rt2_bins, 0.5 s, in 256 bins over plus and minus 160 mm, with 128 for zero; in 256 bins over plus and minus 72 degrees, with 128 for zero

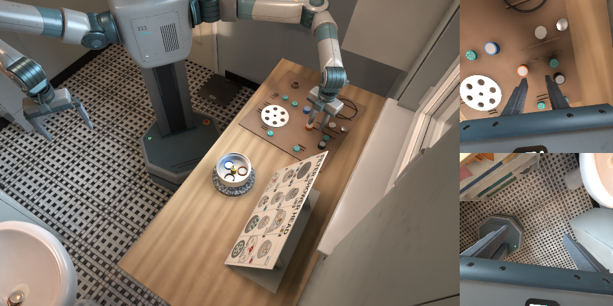R 446 -403 251, 0 0 -100, 0 -100 0, 128. L 622 506 84, 0 0 -100, 92 39 0, 42. Base. Camera 1245 -96 1088, -52 18 -84, 35 94 -1

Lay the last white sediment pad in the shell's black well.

0 128 128 128 128 128 128 0 112 199 107 128 128 141 172 128 128 128
